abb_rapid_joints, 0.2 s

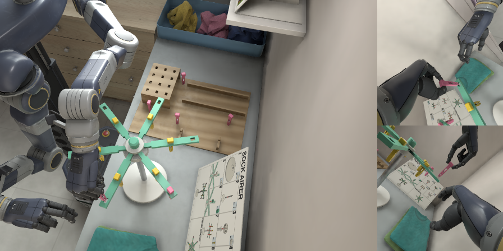R joints 105 19 -10 109 85 -108 -64, 255 -477 1052, 59 -2 -81, 79 21 57, 70, tips 15 4 125, 24 89 126, 6 89 125, -10 40 66, -21 39 60. L joints -50 97 -62 31 64 -69 -24, 365 -407 1184, 32 -4 -95, 10 99 0, 7, tips 16 -31 124, 15 -61 125, 7 -45 64, -10 -42 58, -22 -41 52. Torso joints 628. Base. Camera 623 -575 1893, -10 50 -86, 97 25 3
T_ROB_R: MoveAbsJ [105.1,18.6,-9.8,109.2,85.4,-108.3,-64.0], vmax, fine, tool0;
T_ROB_R: g_MoveTo 70.3;
T_ROB_R: Set_thumb [14.9,3.9,124.6];
T_ROB_R: Set_index [23.8,89.2,125.5];
T_ROB_R: Set_middle [6.3,89.1,125.4];
T_ROB_R: Set_ring [-9.8,40.4,66.3];
T_ROB_R: Set_little [-20.9,38.7,59.9];
T_ROB_L: MoveAbsJ [-50.1,96.7,-61.5,30.6,64.0,-68.8,-23.7], vmax, fine, tool0;
T_ROB_L: g_MoveTo 7.1;
T_ROB_L: Set_thumb [15.7,-31.0,124.1];
T_ROB_L: Set_index [15.4,-61.5,125.3];
T_ROB_L: Set_middle [6.7,-44.8,64.2];
T_ROB_L: Set_ring [-10.3,-41.8,57.6];
T_ROB_L: Set_little [-21.7,-41.1,51.9];
Set_torso [628.1];
Set_base [0.0,0.0,0.0];

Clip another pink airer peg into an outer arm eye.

T_ROB_R: g_MoveTo 70.7;
T_ROB_R: Set_index [23.9,89.3,125.5];
T_ROB_R: Set_middle [6.3,89.2,125.5];
T_ROB_R: Set_ring [-9.8,40.5,66.3];
T_ROB_R: Set_little [-20.8,38.7,59.9];
T_ROB_L: MoveAbsJ [-49.8,96.3,-61.1,30.7,64.6,-68.8,-25.1], vmax, fine, tool0;
T_ROB_L: g_MoveTo 0.0;
T_ROB_L: Set_thumb [15.9,-38.0,122.2];
T_ROB_L: Set_index [17.0,-54.6,123.4];
T_ROB_L: Set_middle [6.6,-44.8,64.1];
T_ROB_L: Set_ring [-10.5,-41.9,57.6];
T_ROB_L: Set_little [-21.2,-41.1,52.2];
Set_base [-0.1,0.0,0.0];
